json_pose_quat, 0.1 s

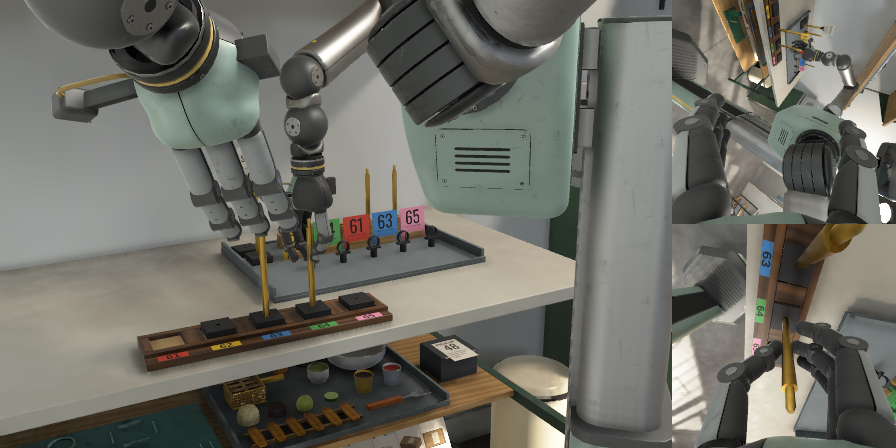R 392 -258 140, 0 0 -100, 85 -53 0, 7, tips 0 -9 145, 23 22 147, 0 15 145, -23 22 147. L 205 367 450, 11 -87 -47, 24 -44 87, 126, tips 0 76 145, 23 -74 147, 0 -74 147, -23 -74 147. Base. Camera -36 872 527, 31 -91 -27, -95 -31 -3
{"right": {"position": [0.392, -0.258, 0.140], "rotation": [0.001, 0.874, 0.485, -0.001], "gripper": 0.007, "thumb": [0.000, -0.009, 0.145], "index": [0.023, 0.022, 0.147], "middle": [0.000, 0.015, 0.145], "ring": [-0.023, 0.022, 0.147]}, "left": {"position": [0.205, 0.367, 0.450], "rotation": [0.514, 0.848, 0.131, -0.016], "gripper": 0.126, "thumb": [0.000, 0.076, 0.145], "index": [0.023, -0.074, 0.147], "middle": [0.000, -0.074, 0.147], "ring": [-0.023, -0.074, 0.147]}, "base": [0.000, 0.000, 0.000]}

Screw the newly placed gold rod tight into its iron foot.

{"right": {"position": [0.391, -0.257, 0.139], "rotation": [0.001, 0.900, 0.437, -0.001], "gripper": 0.000, "thumb": [0.000, 0.000, 0.140], "middle": [0.000, 0.004, 0.141], "ring": [-0.023, 0.023, 0.147]}, "left": {"position": [0.205, 0.366, 0.450], "rotation": [0.513, 0.848, 0.131, -0.015]}}
